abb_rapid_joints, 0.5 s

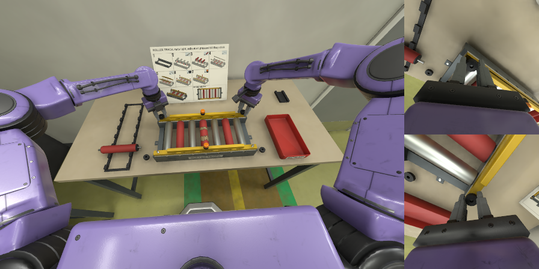R joints 130 21 23 86 -21 -65 89, 570 -242 103, 0 -1 -100, 73 68 0, 26. L joints 110 32 59 84 -45 -86 -82, 567 168 102, 0 0 -100, 47 -88 0, 27. Torso joints 759. Base. Head -4 57. Camera 120 -5 611, 54 -3 -84, -6 -100 0
T_ROB_R: MoveAbsJ [130.2,21.2,23.0,85.5,-21.1,-65.4,89.0], vmax, fine, tool0;
T_ROB_R: g_MoveTo 25.6;
T_ROB_L: MoveAbsJ [110.4,31.6,58.8,84.3,-44.6,-86.2,-82.2], vmax, fine, tool0;
T_ROB_L: g_MoveTo 26.8;
Set_torso [759.1];
Set_base [0.0,0.0,0.0];
Set_head [-3.7,57.3];

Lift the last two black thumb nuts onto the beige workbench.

T_ROB_R: MoveAbsJ [123.4,32.0,37.9,85.7,-35.2,-75.0,32.8], vmax, fine, tool0;
T_ROB_R: g_MoveTo 0.1;
T_ROB_L: MoveAbsJ [119.1,25.6,45.3,84.4,-36.3,-76.7,-21.8], vmax, fine, tool0;
T_ROB_L: g_MoveTo 0.3;
